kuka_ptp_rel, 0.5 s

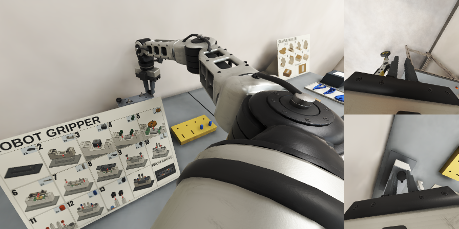R joints 90 51 -101 44 -82 83 -106, 531 -502 133, 0 0 -100, -99 -14 0, 23. L joints 96 85 -85 92 -89 102 -106, 379 500 232, -1 0 -100, 92 -40 -1, 18. Torso joints 474. Base. Head -55 41. Camera 88 -69 505, 43 -61 -66, -82 -57 0

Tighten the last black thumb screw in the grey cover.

R: PTP_REL {A1 -0.19, A2 -0.34, A3 0.13, A4 -0.50, A5 -0.09, A6 0.32, A7 50.86}
R: GRIP(0.0)
L: PTP_REL {A1 0.05, A2 -0.01, A3 -0.06, A4 0.00, A5 0.00, A6 -0.01, A7 0.01}
